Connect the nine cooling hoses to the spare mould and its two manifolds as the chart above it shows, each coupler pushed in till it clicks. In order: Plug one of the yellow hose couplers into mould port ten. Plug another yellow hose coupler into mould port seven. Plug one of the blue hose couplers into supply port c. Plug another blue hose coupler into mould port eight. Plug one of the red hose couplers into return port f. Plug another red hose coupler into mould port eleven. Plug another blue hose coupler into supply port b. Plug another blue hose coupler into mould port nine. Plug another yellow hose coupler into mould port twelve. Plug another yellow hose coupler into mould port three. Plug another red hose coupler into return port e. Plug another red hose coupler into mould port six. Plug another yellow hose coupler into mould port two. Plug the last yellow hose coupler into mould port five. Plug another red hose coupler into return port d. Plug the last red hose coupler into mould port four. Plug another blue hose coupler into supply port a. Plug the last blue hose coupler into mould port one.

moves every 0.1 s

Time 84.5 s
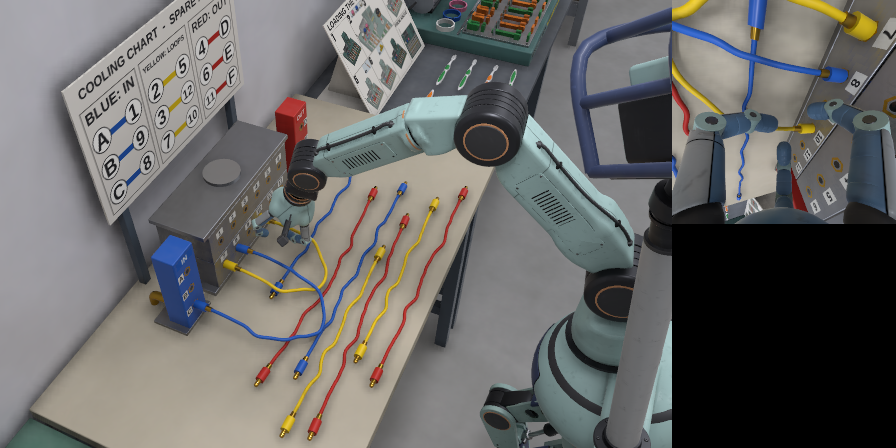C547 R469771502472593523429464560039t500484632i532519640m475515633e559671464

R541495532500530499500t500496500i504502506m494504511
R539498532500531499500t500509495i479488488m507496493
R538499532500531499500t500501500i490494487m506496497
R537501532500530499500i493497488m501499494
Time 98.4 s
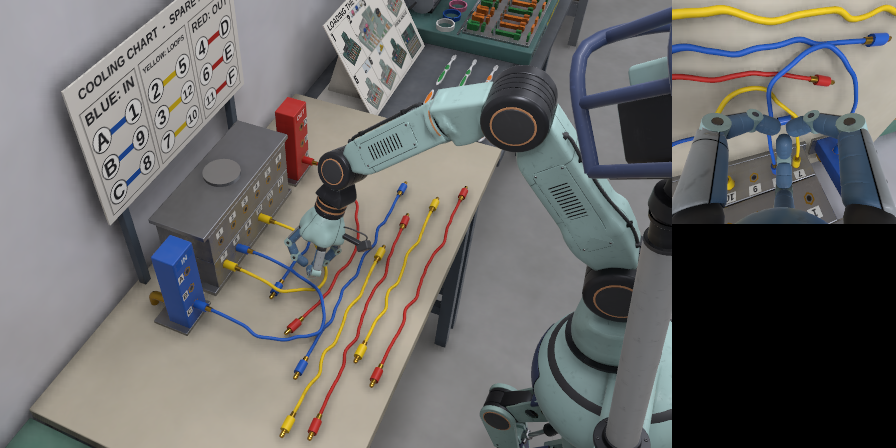C547 R484773473472594480424466444007t500487629i509505628m489506628e568663462

R495509459499486499500i507504505m495503505
R496511470499491500500
R498508483
hold
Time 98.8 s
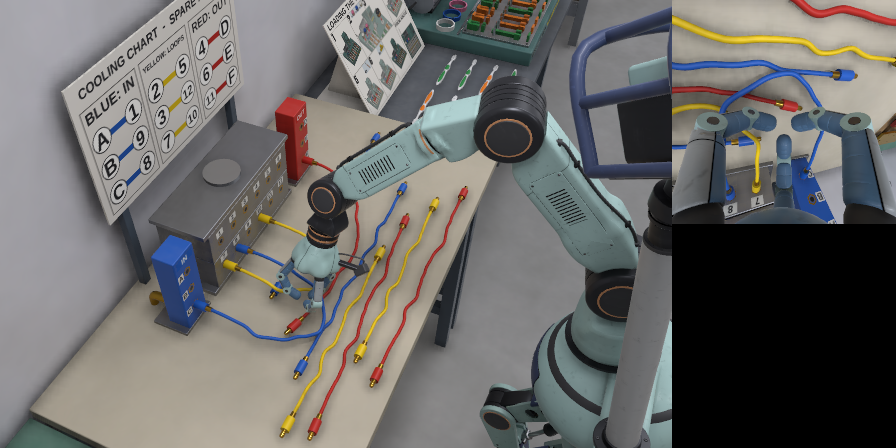C547 R483777459476594476433466434019t500482633i515509632m485509632e565664459

R500500500
hold
Rt500505504
Rt500513504
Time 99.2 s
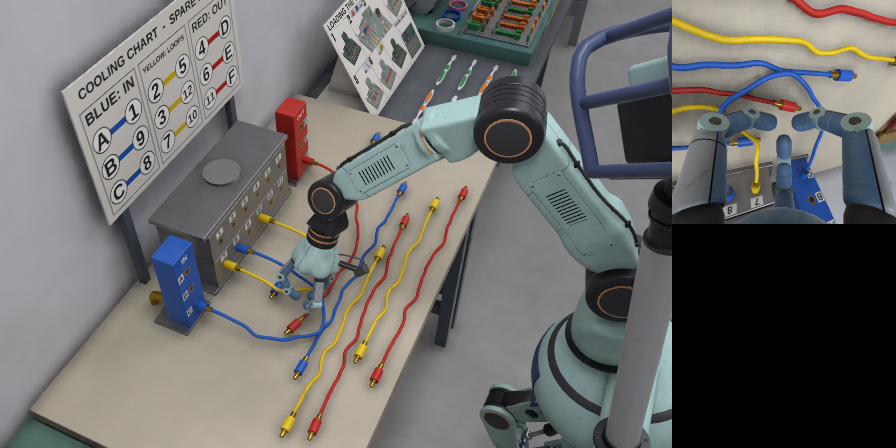C547 R483777459476594476433466434019t500483634i516509633m484509633e565664459

Rt500519496
Rt500524484
Rt500524482
Rt500521480
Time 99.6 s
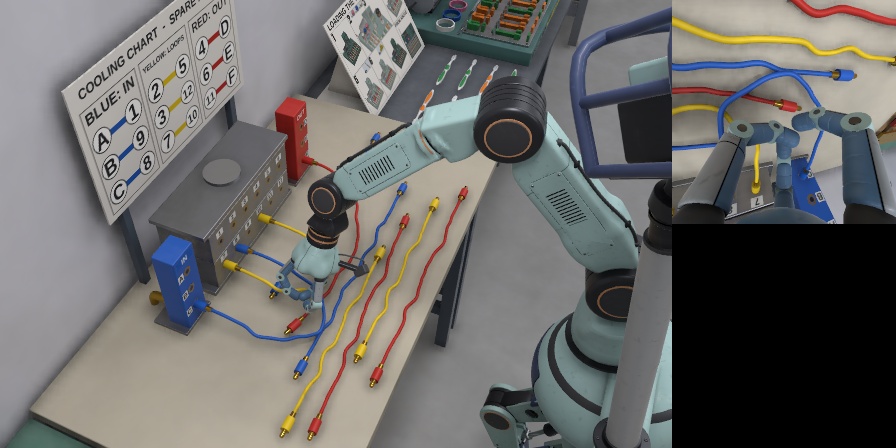C547 R483777459476594476433466434016t500513620i516509633m484509633e565664459

Rt500518480
Rt500512484
Rt500507491
hold
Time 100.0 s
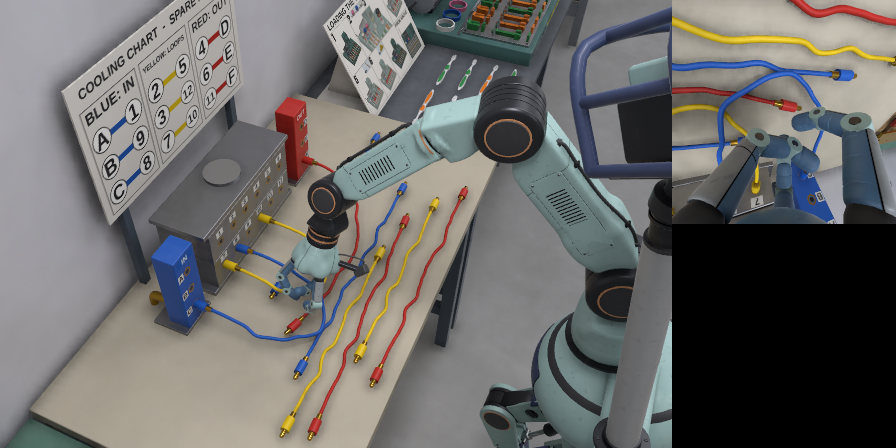C547 R483777459476594476433466434026t500528603i516509633m484509633e565664459

hold
R498510500500496500500
R496521500500493500500
R496525500501494500500
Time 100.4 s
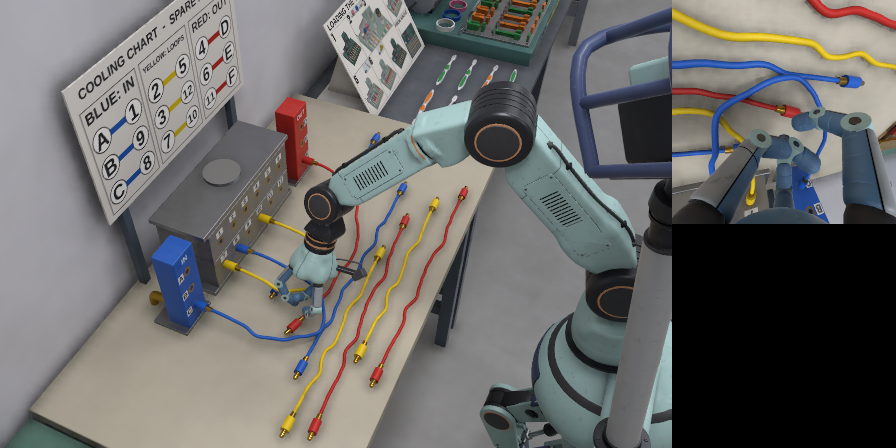C547 R482782459478594475437466430027t500529602i516509633m484509633e562667459

R498524500501495500500t500500499
R499521500
R499517501
R500512501
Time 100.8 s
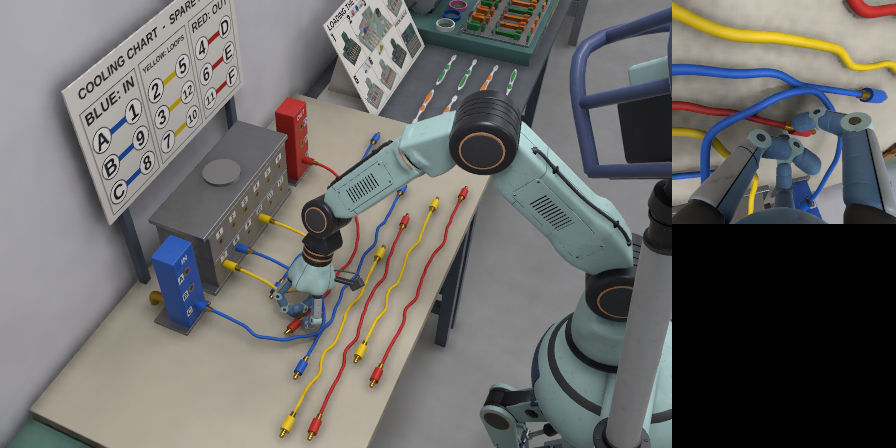C547 R481791459479594474440467427027t500529601i516509633m484509633e557672461

R501508500t500500501
R500504500
hold
R500500500
hold
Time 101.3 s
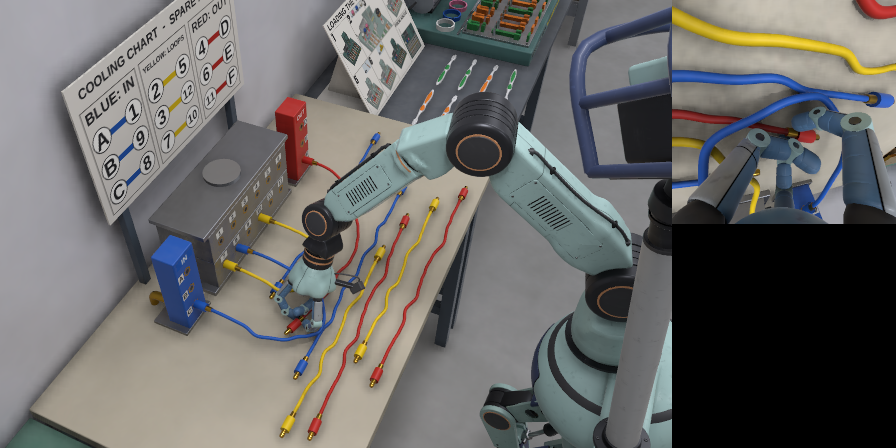C547 R481793459478594475440467427027t500529602i516509633m484509633e556673461

Ri491495502m509495502
Rt500500499i489494498m511494498
Ri485491488m515492488
Ri486492487m514492487
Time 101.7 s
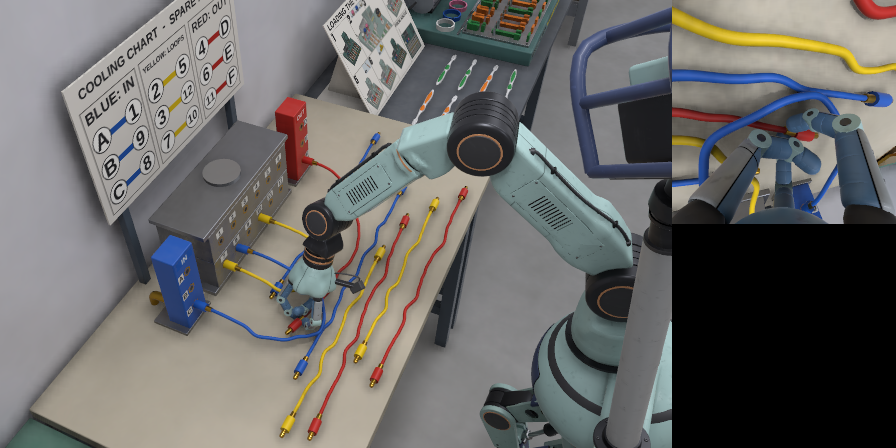C547 R481792459478594475440467427018t500529601i510504633m489504633e556673461

Ri487495489m513495489
Ri488499493m512499493
Rt500500501
hold
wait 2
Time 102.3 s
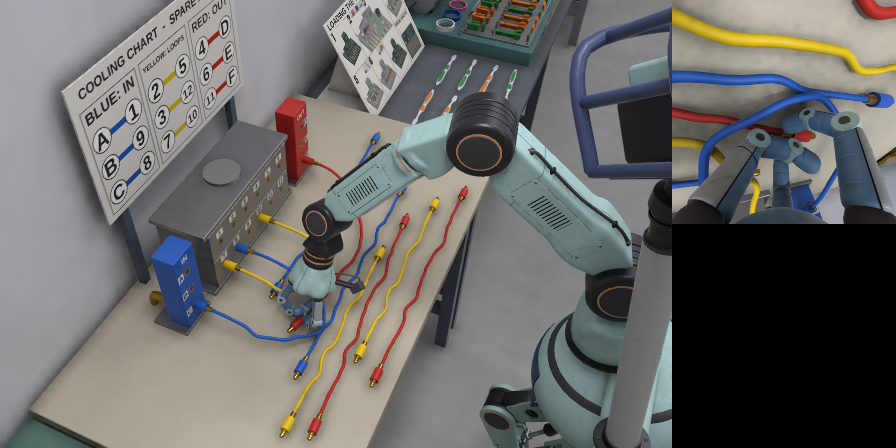C547 R481792459478594475440467427016t500529602i510501630m490501630e556673461

R501487501499500500500
R502473502
R505462505498501502500
R506455509497503503500
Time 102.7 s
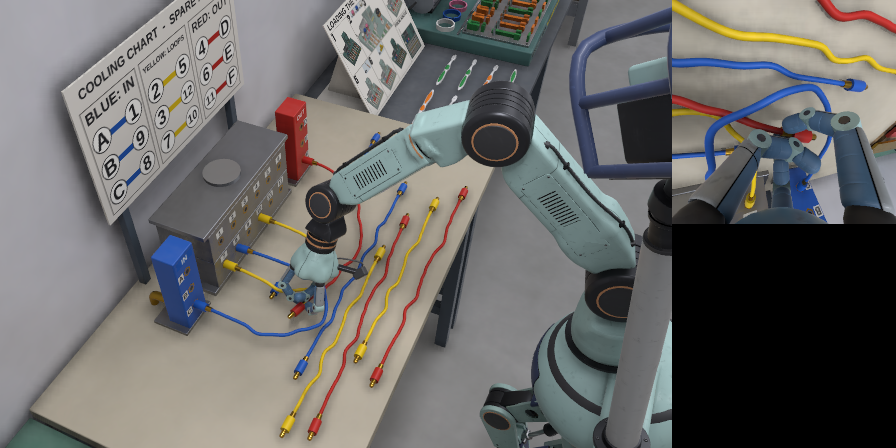C547 R483780460476593473440464429016t500529602i510501630m490501630e561668461

R507450515496505503500
R507451522496507503500
R507454530495510504500
R507460536495514505500
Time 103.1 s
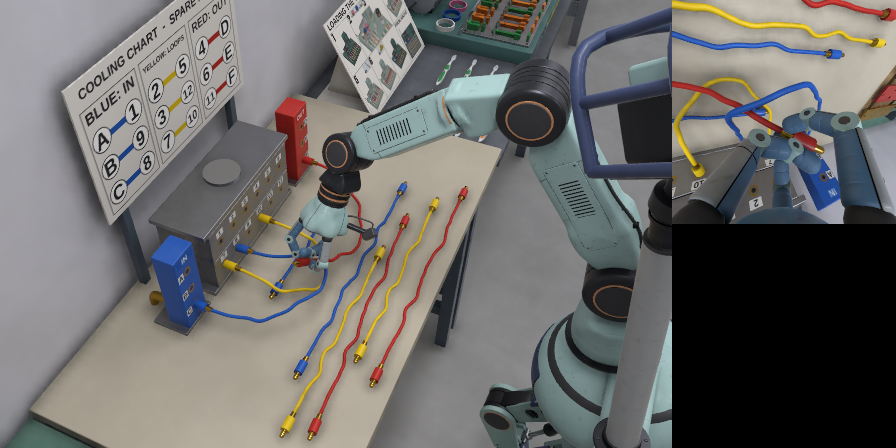C547 R485761469468590470435457438016t500529602i510501630m490501630e574659462

R506467542495519506500
R506474546496522506500
R508484544498524503500t500499501
R510491542500526501500t500496499
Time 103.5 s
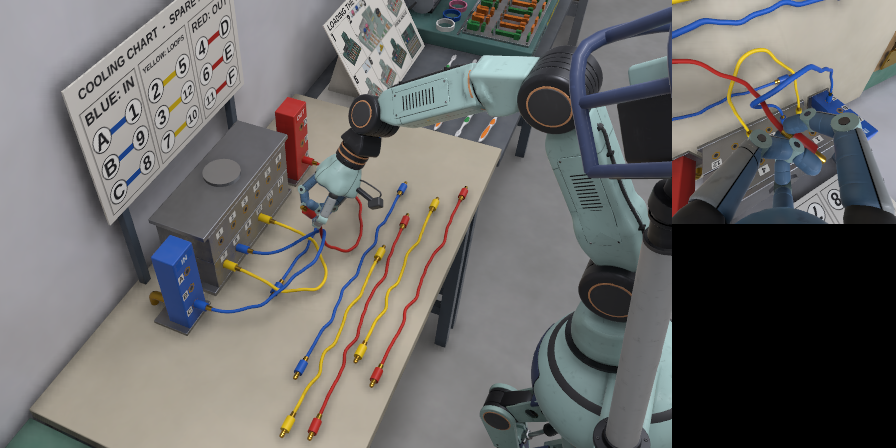C547 R488749491452586480421448468016t500529601i510503631m490503631e582654464

R511497538501526500500t500493502
R511502536501526499500t500492504
R508507533501526497500t500494501
R504511532501526496500t500497497
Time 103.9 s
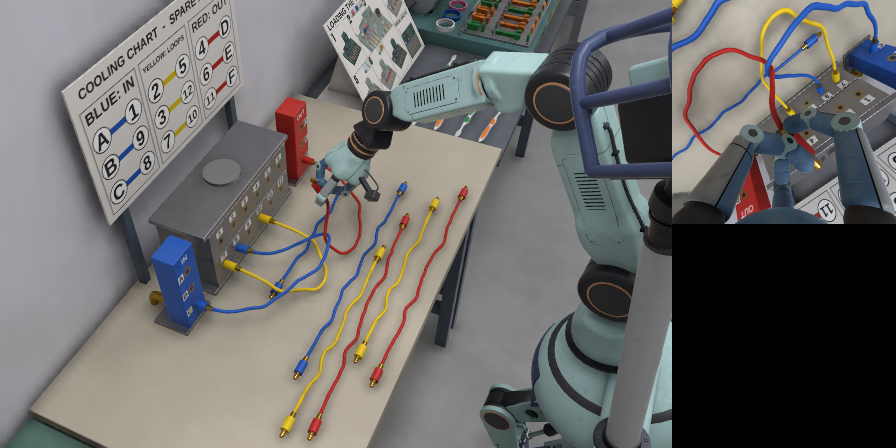C547 R491751507450587500413450501011t500521601i510502631m490502631e585653464

R496520531500525494500
R488529530499524493500t500509499
R479538526499520493500t500510501
R474542519499515494500t500507503
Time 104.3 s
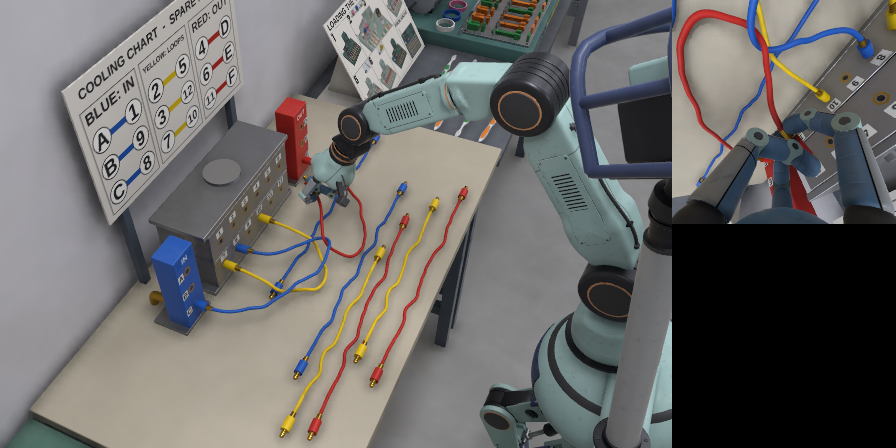C547 R485765519461591513414459530016t500529599i510502630m490501631e574661470

R476541514499510495500t500502504
R479538511499506496500t500499503
R485531508500503498500t500498499
R489524505500501499500
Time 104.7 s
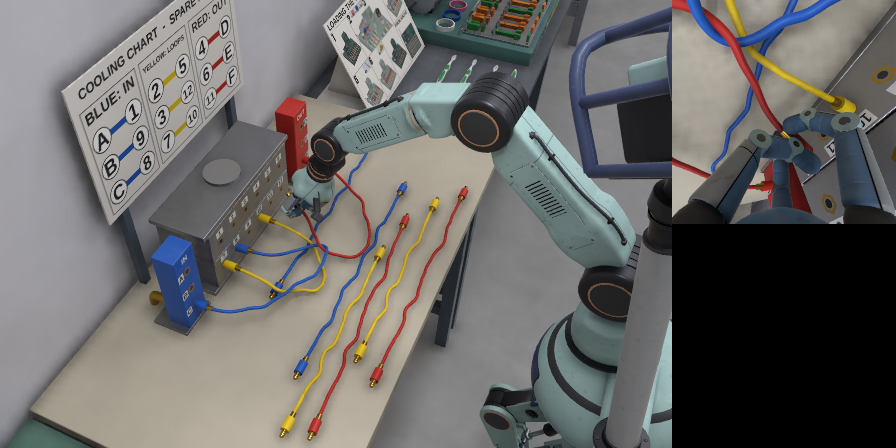C547 R477779523467593514414464538016t500528602i510502630m490501631e562674476

R494513502
hold
hold
hold
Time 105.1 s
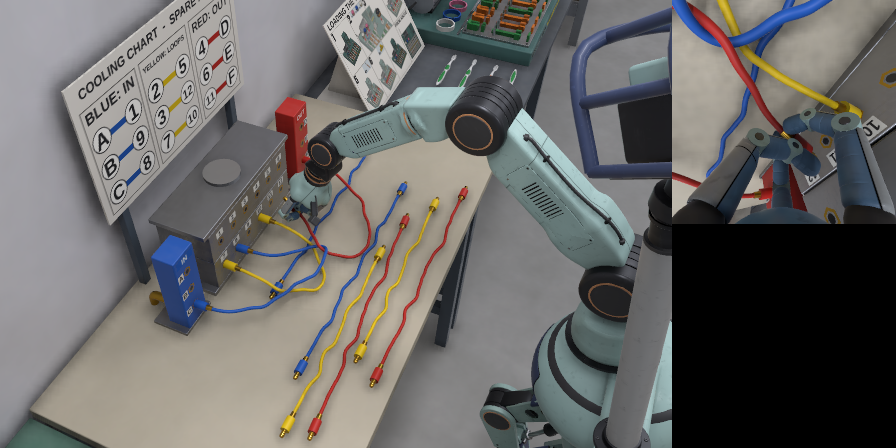C547 R476782523468594514414465538015t500527600i510502630m489501631e560677477

R495505499498494496500
R489509499497487491500
R488507503497485489500
R491502506497486490500
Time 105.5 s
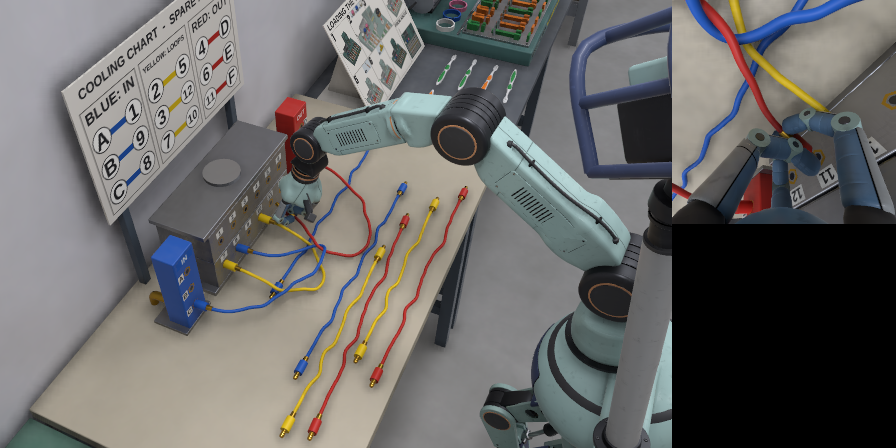C547 R472784524478597506405478523015t500527600i510501629m490500630e555684480

R496500505498492494500
hold
hold
R498501501
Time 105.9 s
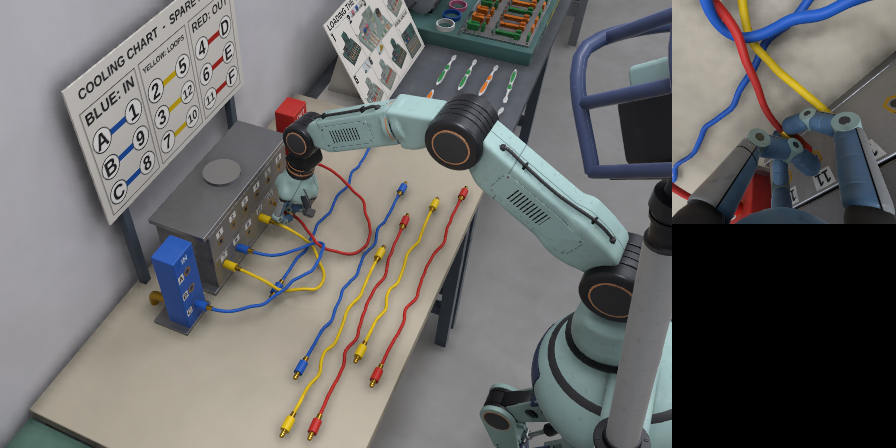C547 R472784524481598503404481519015t500527600i510502629m490500630e553688482

R496503503
R495504504
R494505506
R494504505
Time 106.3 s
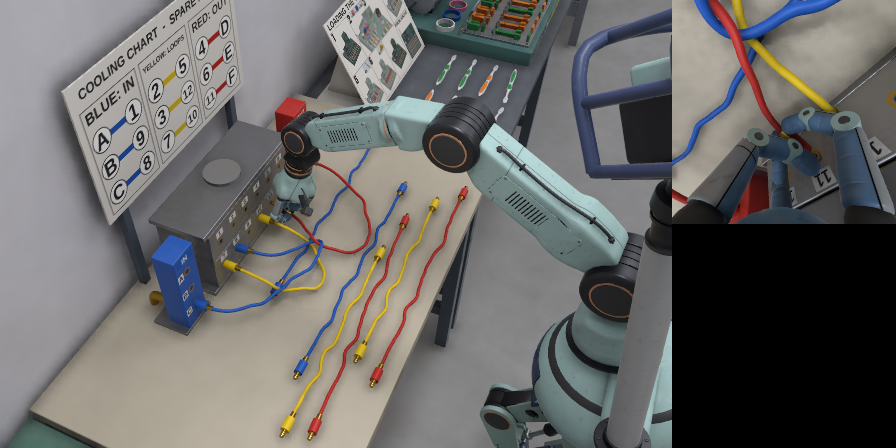C547 R470785526481598503404481519015t500527600i510500629m490499630e551691483

R494504503t500501503
R496503501501500499500
Rt500501500
Rt500498496
Rt500496498
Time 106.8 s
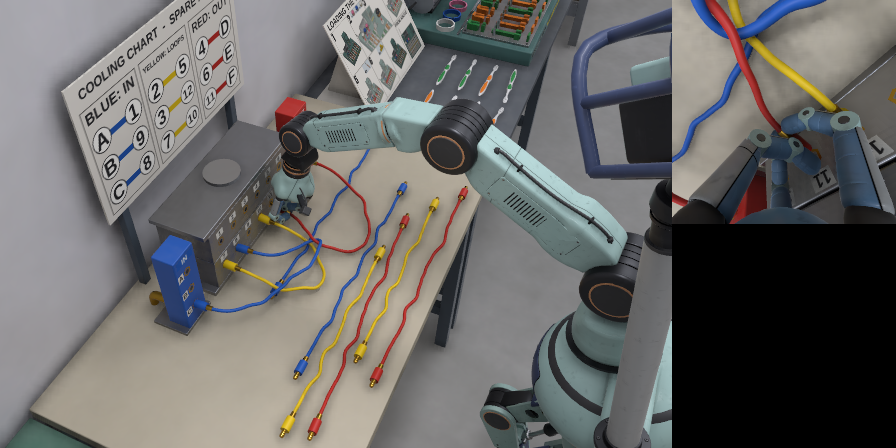C547 R470785527481598503404481519016t500528600i510500629m490499630e551692483

Rt500498497
R499502499
R503502498
R505501496
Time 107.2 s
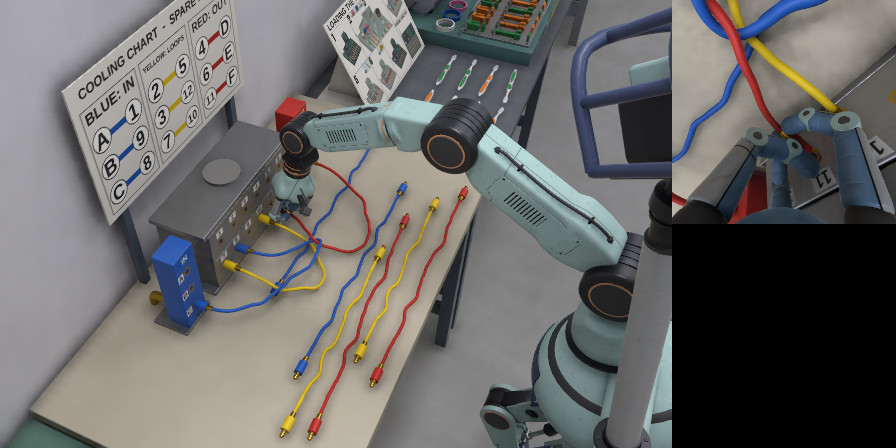C547 R470785526481598503404481519014t500526598i509501629m490499630e551691483

R504499494
R502498495
hold
R500500499
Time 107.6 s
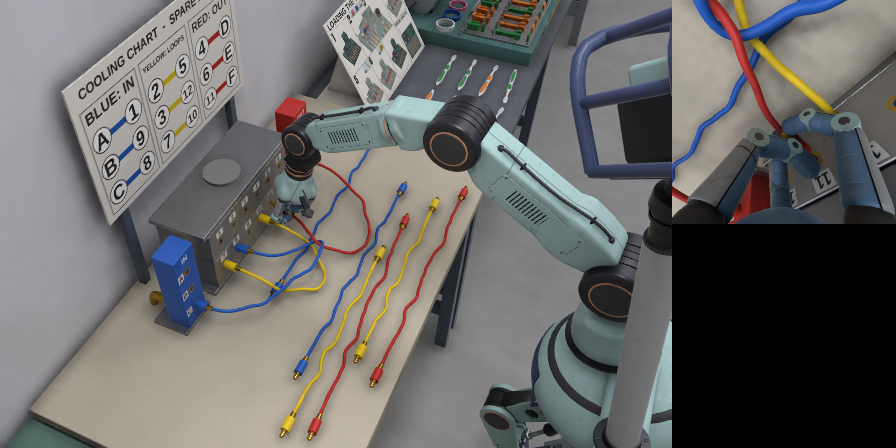C547 R471785525482598504404481519014t500526597i509502629m489500630e552690482

hold
hold
R499500499
R497500499
R496500501
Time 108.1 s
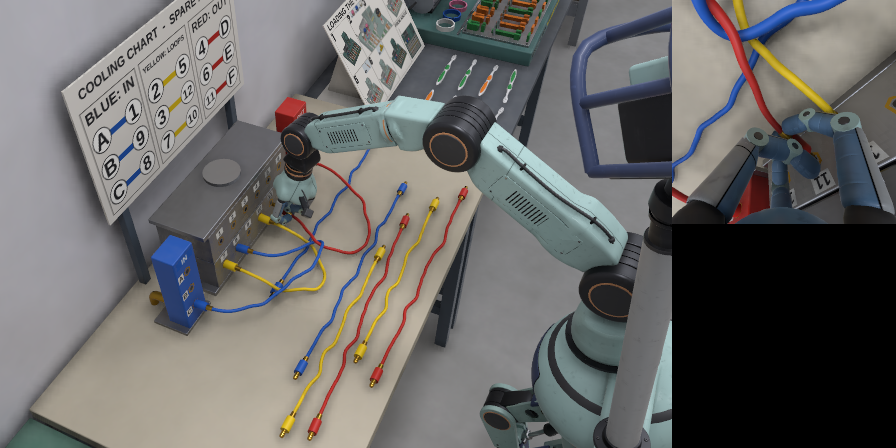C547 R471785525482598504404482519014t500526597i509501629m489499630e552690482

R495501503
R494501503
R494502502500500500500
hold
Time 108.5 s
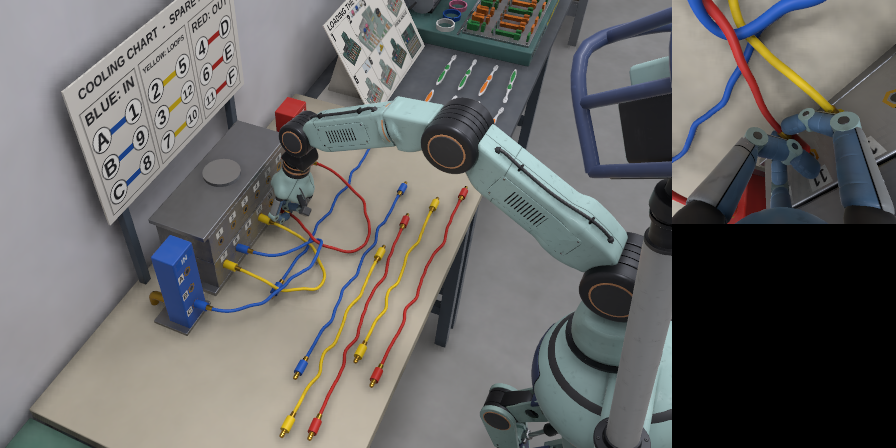C547 R470785526481598503404481518014t500526597i509501629m489499630e551692483

hold
hold
R498500500
R498498501501501500500
R497496501501501501500
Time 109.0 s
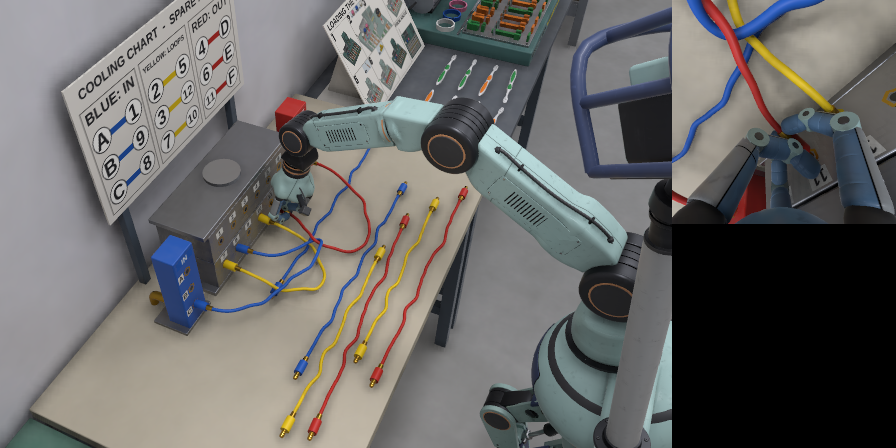C547 R470785526481598503404481519014t500526597i509501629m489498630e551691483

R497495502501502502500
R498494502502503503500
R498493503502504505500
R497493503502505506500t500502505
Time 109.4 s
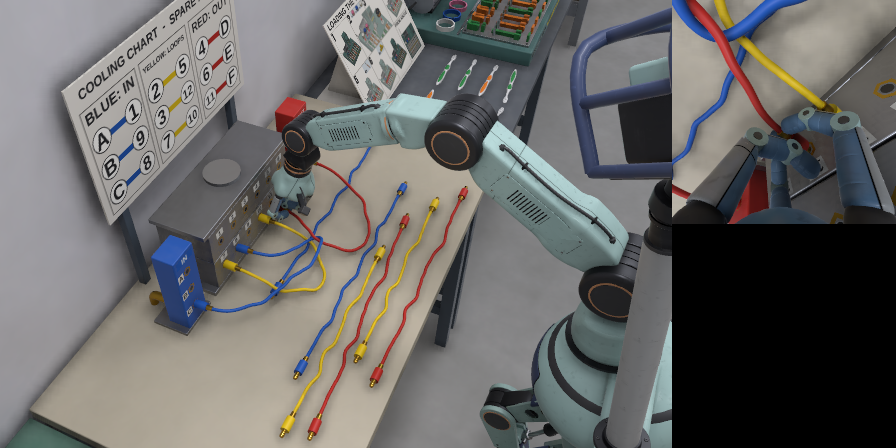C547 R469782526476597505406476523014t500526597i510500629m490498629e553688482

R497496503503507507500
R496498503503508509500
R495499504502506508500
R494498505501503504500t500500499
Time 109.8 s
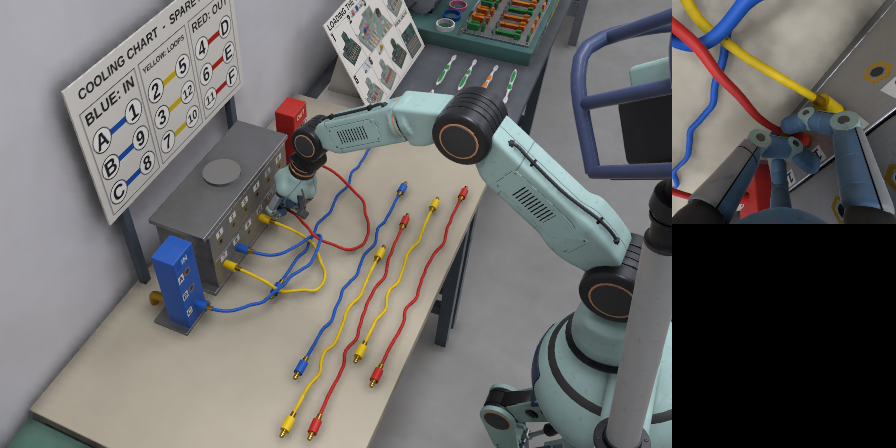C547 R468781527467594511412465531016t500528602i510499628m490497629e555684480

R492499505501501501500
R491500505
R491500505
R499500500500500500500
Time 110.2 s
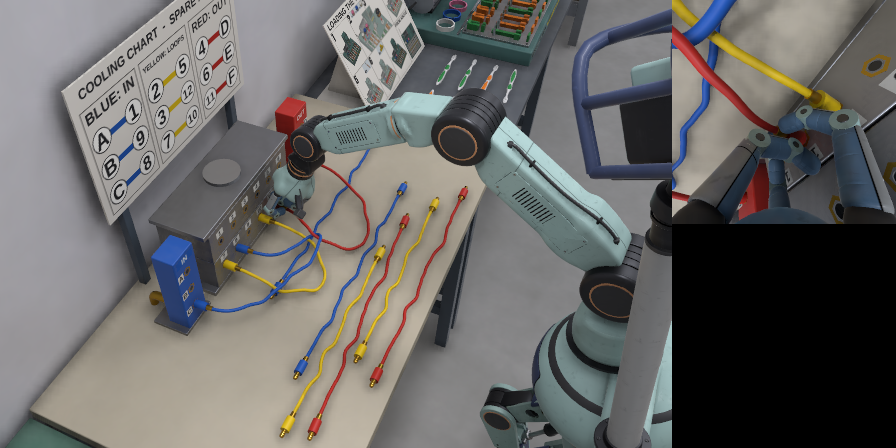C547 R466781527467593512412464531017t500528601i510497627m491494627e554685480

R501499500
R499500501
hold
hold
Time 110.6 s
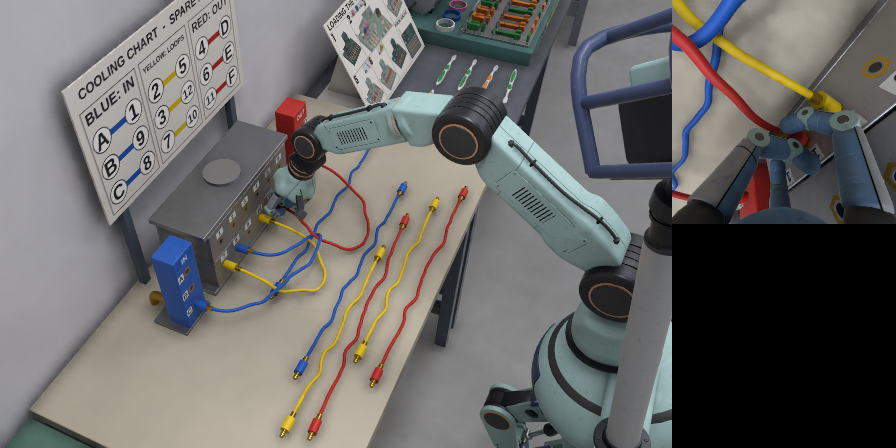C547 R467781527467593512412465531016t500528601i510499628m490496628e555684480

hold
R503499500
R508499498
R507500498
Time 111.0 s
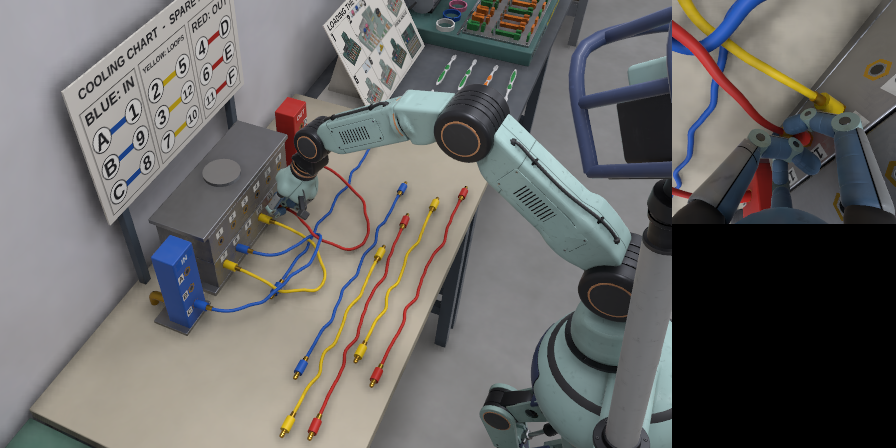C547 R469781526466593512412464531016t500528601i510504630m490501630e556682480

R504500499500500500500
hold
hold
R500499500
R498499501
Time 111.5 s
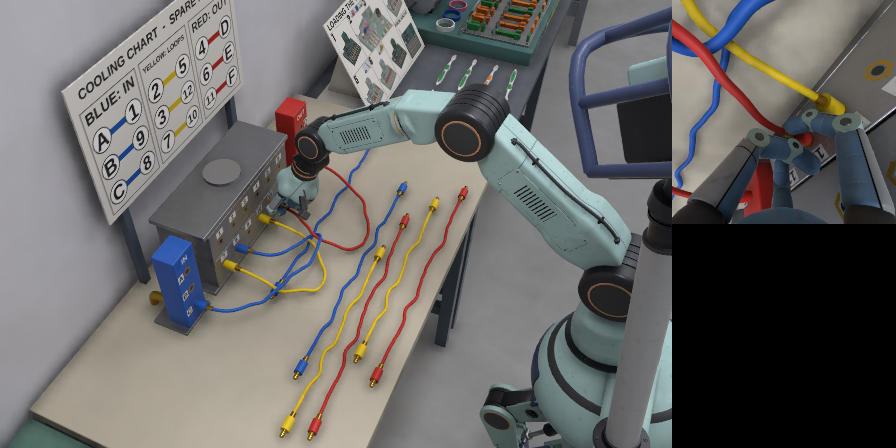C547 R469781526466593512412464532016t500528601i510504631m490501631e556682480

R497499502
R495499503
R494499503
R493499504
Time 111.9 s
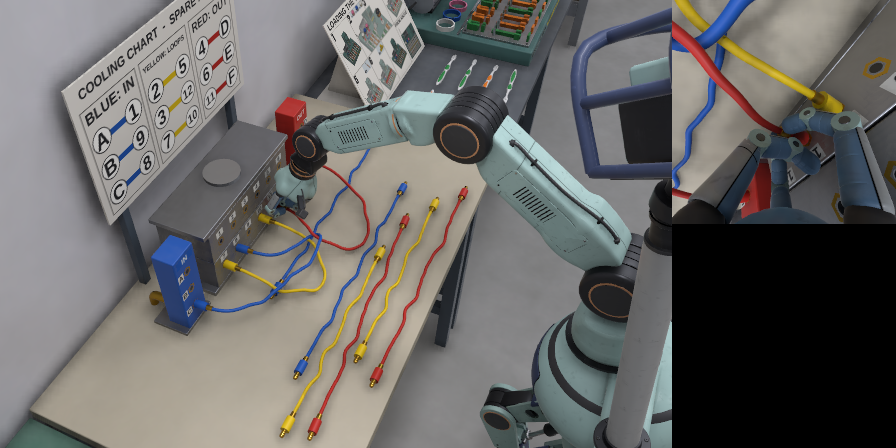C547 R467781527467594512412465531016t500528601i510500629m490498629e555684480

R492499504
R491499505
R490499505
R489499505
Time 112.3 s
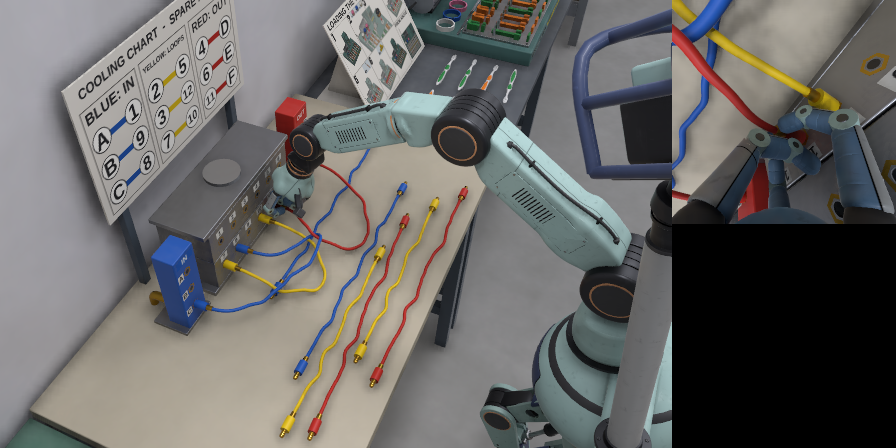C547 R466781528467594512412465531018t500528601i510496627m491493627e554685481

R489499506
R490499505t500500501
R499500500500500500500
R499500500t500500499
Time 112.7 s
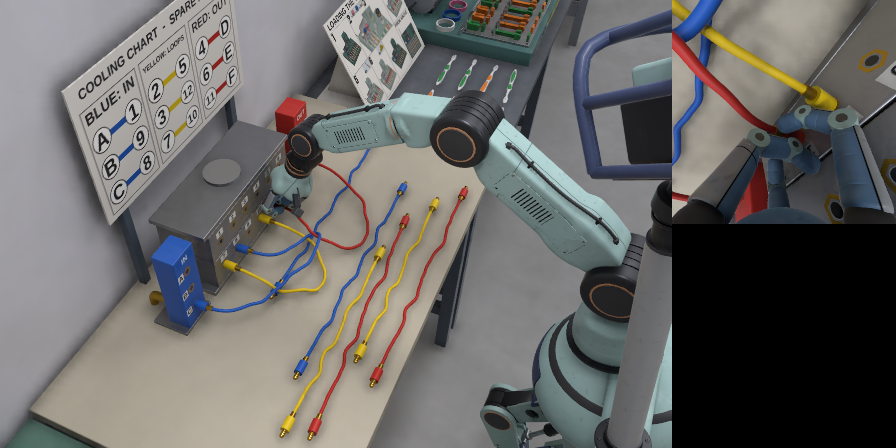C547 R465781528466593512412464531017t500528602i510496628m490494627e554685481

Rt500500497i488504495
Rt500500498m512506495
hold
hold
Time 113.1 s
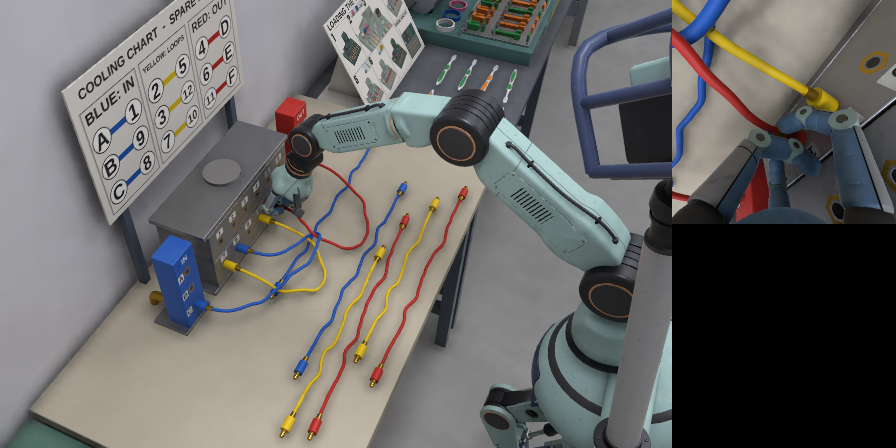C547 R466781528467594512412465531017t500528599i510497628m490494627e554685481

R501498500
R505498498
R505499498
hold
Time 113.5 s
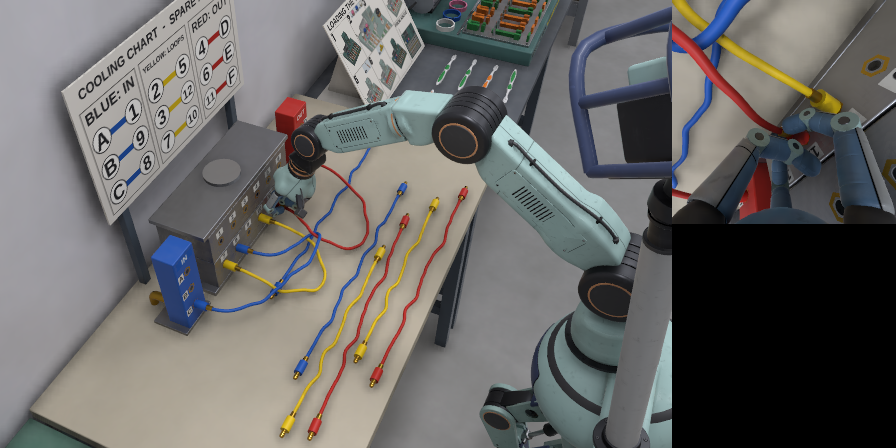C547 R467781527466593512412464531016t500528600i510502630m490499630e555684480

R501499500
hold
Rt500500501i508504505m492504507
Ri515510508m484511509
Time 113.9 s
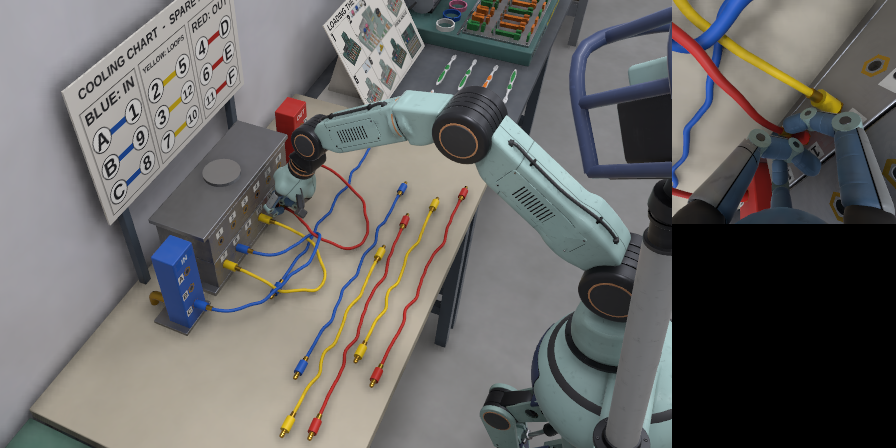C547 R467781527467594512412465531019t500528600i512503632m488500632e555684480

Ri515513509m486515509
Ri516513508m486517508
Rt500500501i508506506m494507506
Ri504501505m499499503
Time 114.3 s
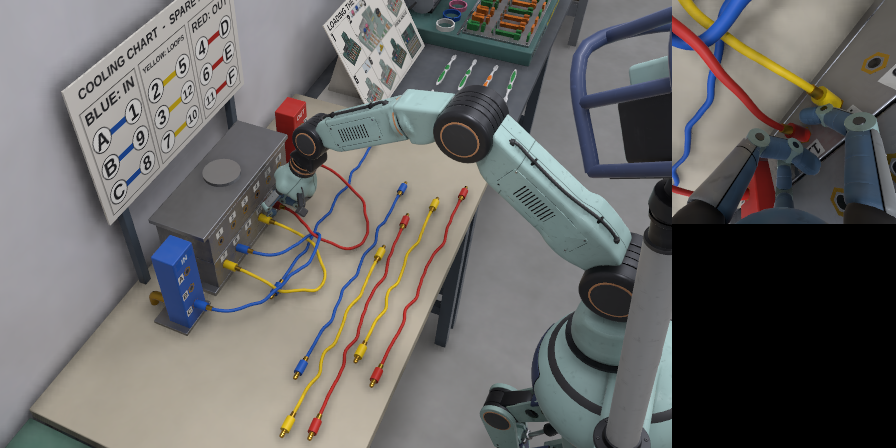C547 R468780528466593512412464532042t500528601i523515640m472516643e555683480

R499502499t500501502i501495504m504493501
R499502499501500500500i499492503
Ri499489502m503497499
Ri500489500
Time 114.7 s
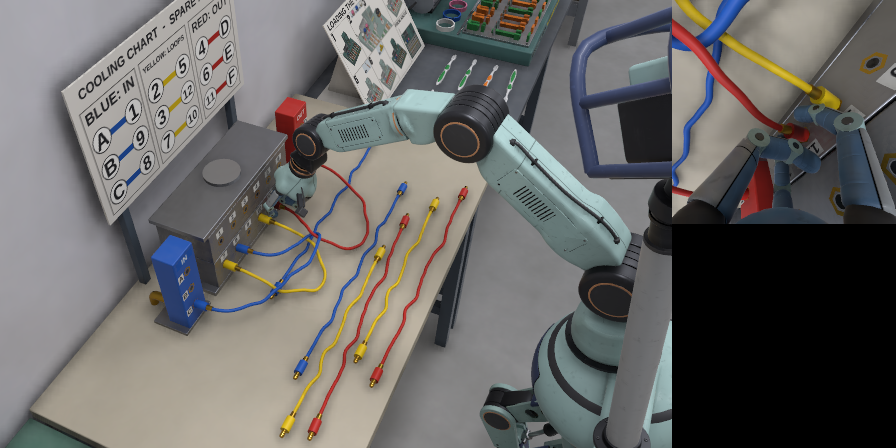C547 R467780527466593512412464532034t500529603i520508644m477510642e556683480

Ri502493498
Ri505499497m500501500
Ri508507497
R501499497t500489512i495505491m508499491
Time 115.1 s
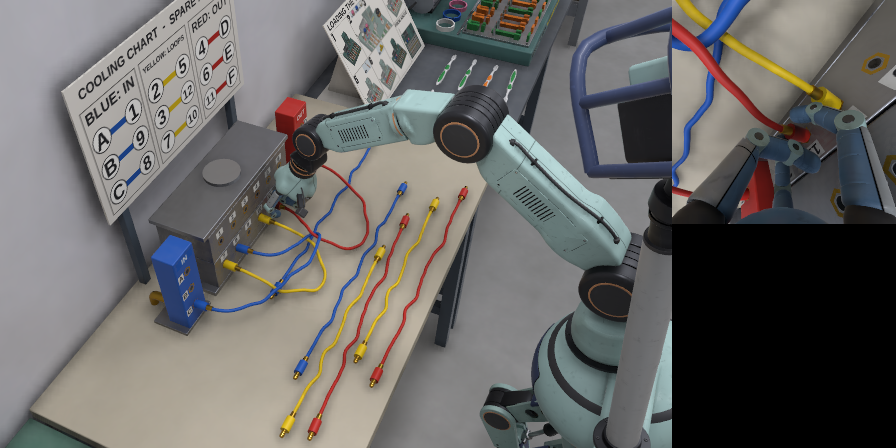C547 R467781527466593512412464532033t500529603i520506639m477510642e555683480

R506488485t500462527i495505490
R511476471t500460527i495502491
R514475454500498500500i499501498m505500495
R514482444500495499500t500483507i501500502
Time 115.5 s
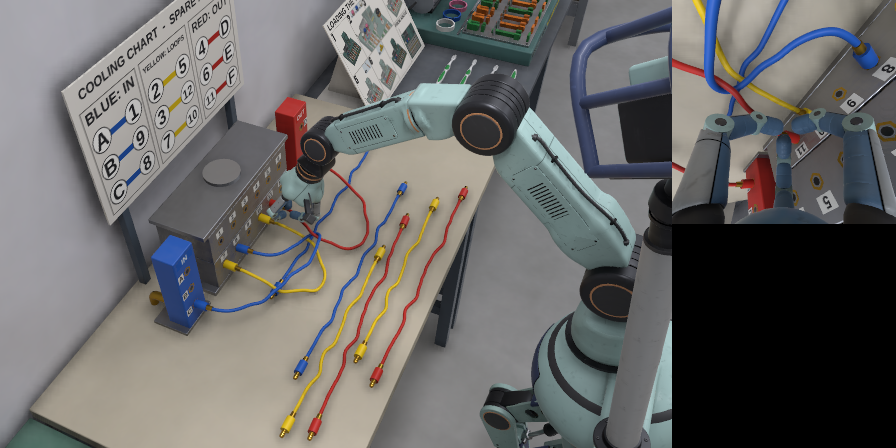C547 R473772512465593512412463529015t500489632i515510630m485509633e561673473

R513491442500486499500t500491502
R512496443501476499500t500495500
R510499445501471499500
R508500449501470499500
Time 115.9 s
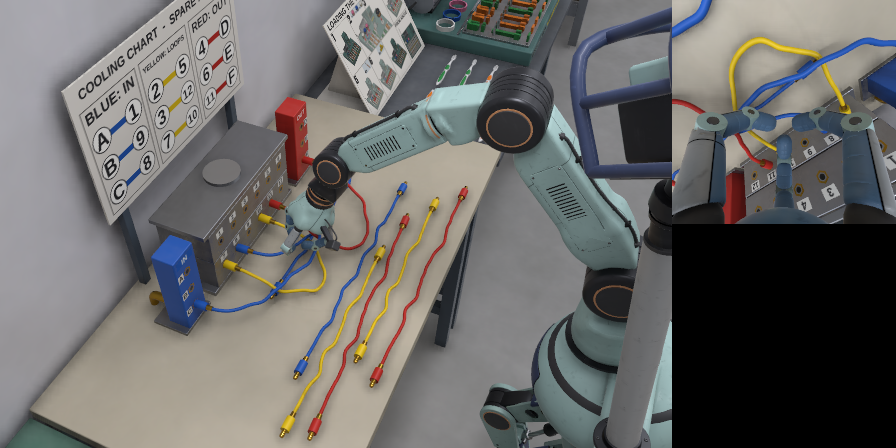C547 R478770488464593502407464496019t500482632i516509632m485509632e568664464

R506501451501469499500
R506501454501470499500
R506503454501470500500
R504503455500471500500
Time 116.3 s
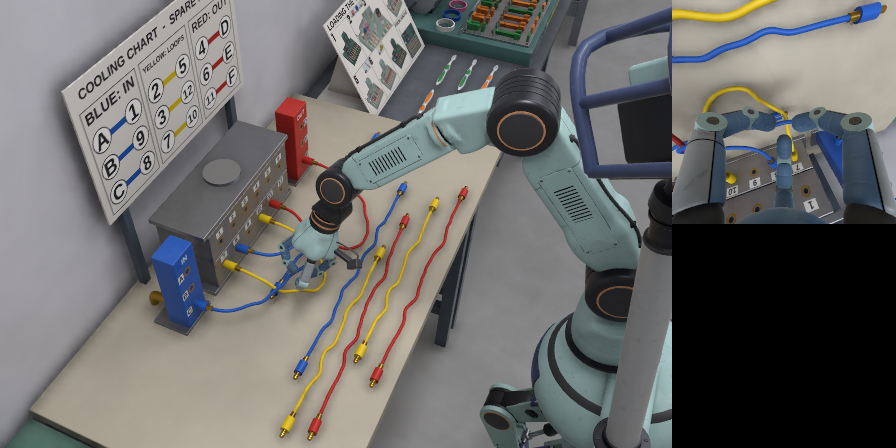C547 R480771469466594490416465459019t500482632i516509632m485509632e570661459

R504503453500471500500
R505504452501470500500
R506505451501472501500
R506507451500475501500
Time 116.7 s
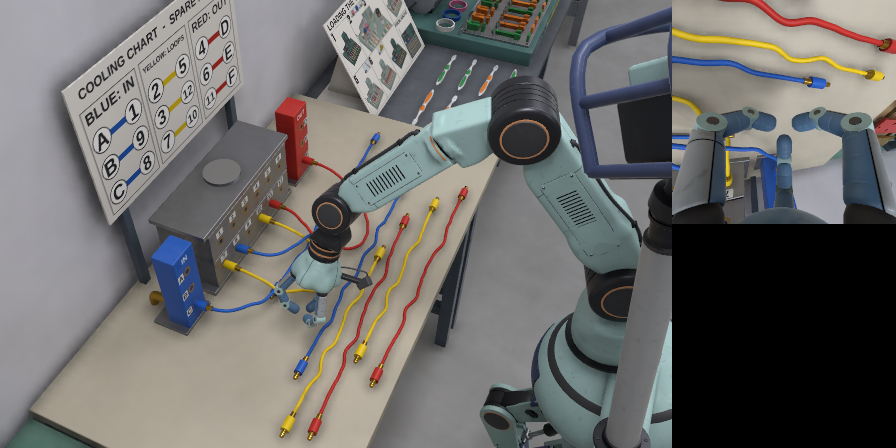C547 R483773445474594477445466424019t500482632i516509632m485509632e568661454

R504510460500481500500
R503512471500488500500
R501508486
R501503496
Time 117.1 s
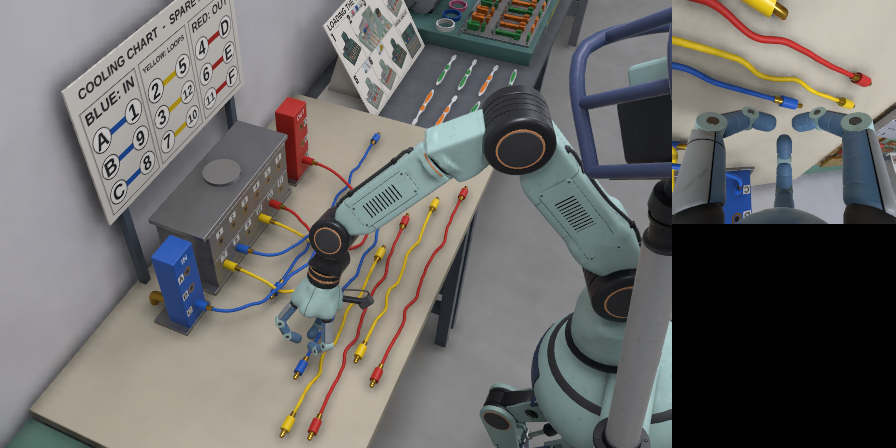C547 R485777435477594474457466416019t500482632i516509632m485509632e566662450

hold
hold
Rt500505504
Rt500513504
Rt500519496
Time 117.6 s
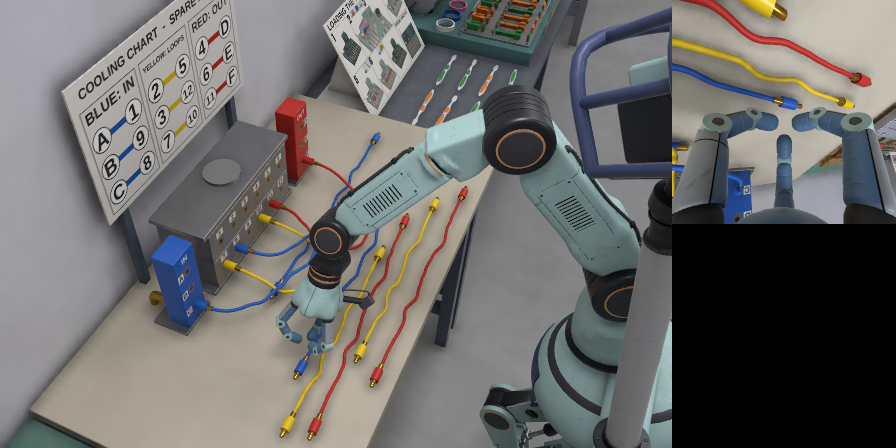C547 R485777435477594473457466417016t500487636i516509632m485509632e566662450

Rt500524484
Rt500523482
R500500500500499500500t500521480
Rt500518481
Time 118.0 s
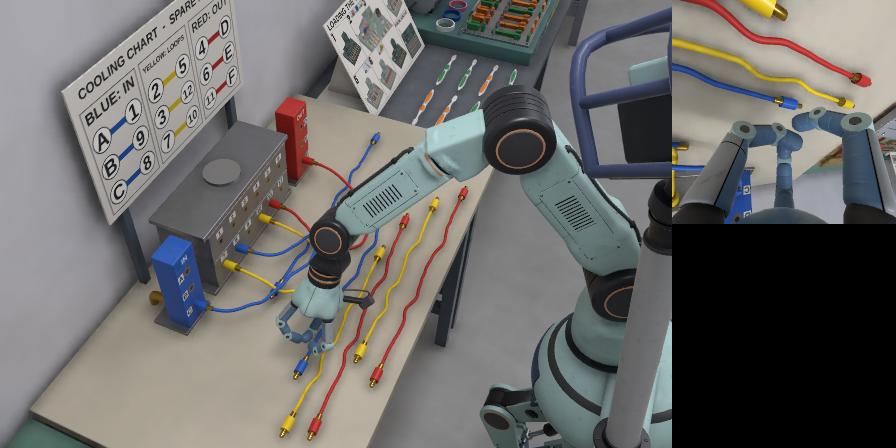C547 R485777435477594473457466416018t500516617i516509632m485509632e566662450

Rt500513484
Rt500507491
hold
hold
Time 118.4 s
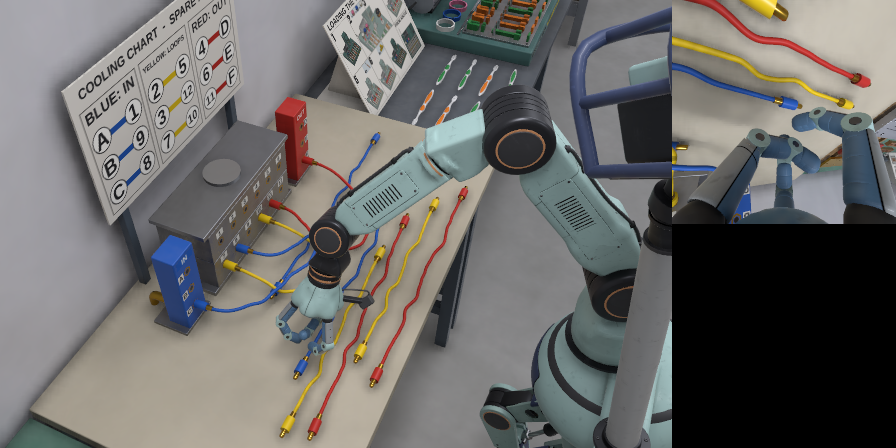C547 R485777435477594473458466416026t500528602i516509632m485509632e566662450

R499519501500501499500
R499537502501501499500
R499534502
R500521501
